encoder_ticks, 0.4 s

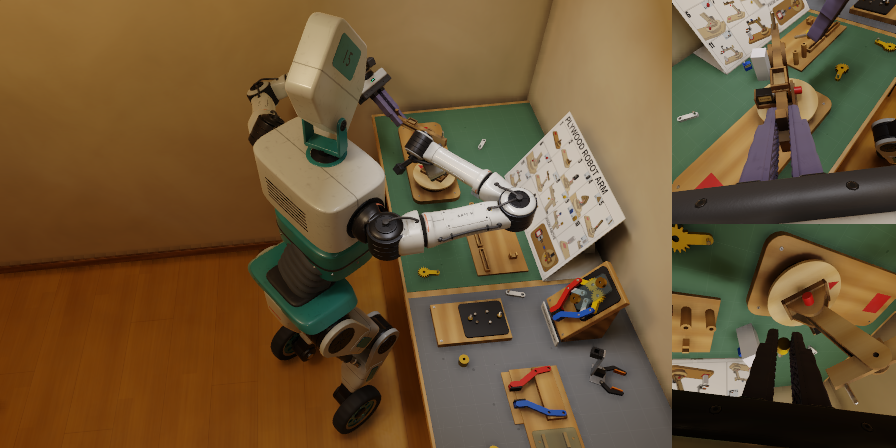R joints 94 34 -87 131 -118 86 -58, 439 -55 172, 55 16 -82, 30 88 37, 14. L joints 50 58 -37 103 -67 72 -46, 478 155 203, 14 -81 -57, -98 -18 0, 11. Torso joints 308. Base. Camera -522 -830 1407, 37 51 -77, 77 -64 -5
3121,2433,1062,3541,707,3032,1393,14,2617,2711,1629,3223,1286,2864,1522,11,308,0,0,2048

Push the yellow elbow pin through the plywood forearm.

3213,2224,1009,3533,669,3123,1279,0,2616,2711,1628,3224,1285,2863,1522,0,308,0,0,2048
